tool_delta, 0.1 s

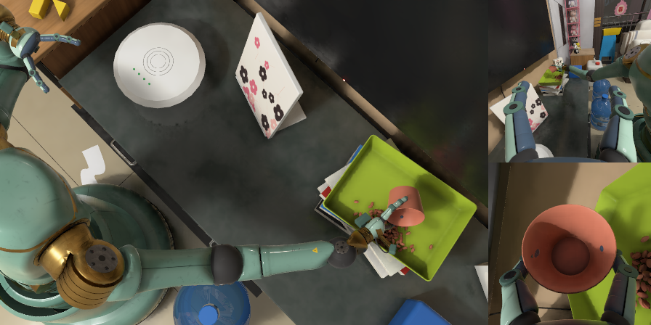R 347 1023 122, 83 11 54, 16 89 -42, 67, tips 0 -39 97, 0 39 97. L -324 761 346, 84 7 -54, -54 16 -82, 83, tips 0 50 96, 0 -49 97. Camera 1608, 0 98 22, 100 0 0

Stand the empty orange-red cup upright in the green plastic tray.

R496498500496497479485t500520499i500467495 L500500500500500500500
